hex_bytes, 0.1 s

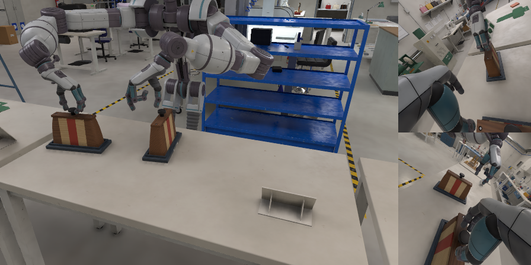R -537 443 1130, 0 100 -1, 93 0 -37, 48, tips 22 24 153, 34 92 154, 9 93 155. L -208 391 1030, 0 100 0, 94 0 35, 46, tips 21 -13 152, 22 -103 153, 9 -54 92. Base. Camera 627, 0 44 90, 100 -1 0

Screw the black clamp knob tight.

8048067F87FE80C57B9758008008008008008008008008008008008008008008009DE800800800800800800800800800800800800
